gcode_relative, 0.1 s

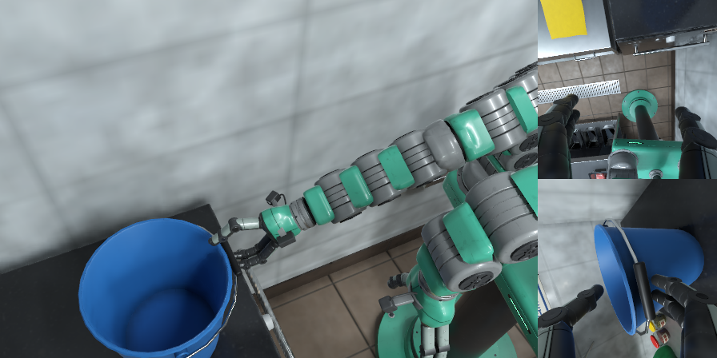R 825 -18 1104, 90 4 -43, -44 10 -89, 64, tips 0 -41 146, 12 40 146, -12 40 146. L 559 214 1161, 0 0 -100, 0 -100 0, 126, tips 0 75 145, 12 -74 147, -12 -74 147. Camera 890 464 1949, -17 -59 -79, -97 23 4

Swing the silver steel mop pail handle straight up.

T1 G91 G1 X0.3 Y0.2 Z10.8 A0.3 B-0.5 C0.0 S64.0
T2 G91 G1 X0.0 Y0.1 Z0.0
